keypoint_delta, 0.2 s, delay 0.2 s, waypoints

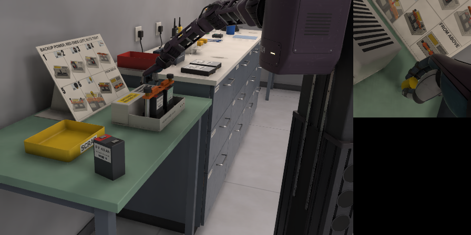R -102 437 1506, 2 100 0, -100 2 4, 16, tips 13 25 104, 20 52 105, 4 54 105, -9 36 47, -18 35 43. Base. Camera 484, 1 35 94, 100 -4 0

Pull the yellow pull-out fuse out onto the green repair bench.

R501505500485501500514501499t503526489i498487495m500487494r500500500l501499501 B500500500
